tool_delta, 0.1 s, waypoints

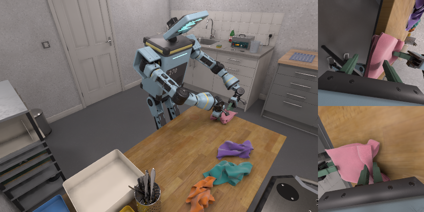R 458 874 1140, 27 92 27, -65 38 -66, 12. L 584 902 1272, -57 58 -58, -41 -81 -42, 72. Base. Camera 1651, -2 54 84, 100 4 0

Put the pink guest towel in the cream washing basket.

R498503503500500500494 L500502502489500500500 B500500500
